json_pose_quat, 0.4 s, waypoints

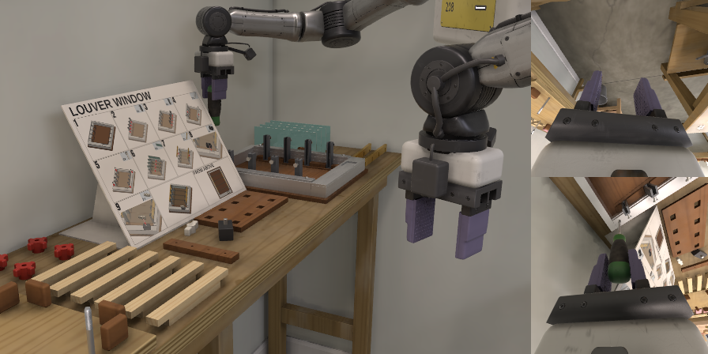R 500 -496 230, 2 1 -100, -58 82 0, 29. L 266 400 200, 0 1 -100, -57 82 0, 52. Base. Camera 527 1003 453, -10 -95 -28, -99 10 0
{"right": {"position": [0.500, -0.496, 0.230], "rotation": [0.009, -0.302, 0.953, 0.004], "gripper": 0.029}, "left": {"position": [0.266, 0.400, 0.200], "rotation": [0.002, -0.302, 0.953, 0.003], "gripper": 0.052}, "base": [0.000, 0.000, 0.000]}

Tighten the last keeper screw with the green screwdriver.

{"right": {"position": [0.498, -0.496, 0.227], "rotation": [0.013, -0.220, 0.975, 0.005], "gripper": 0.019}, "left": {"position": [0.266, 0.401, 0.200]}}
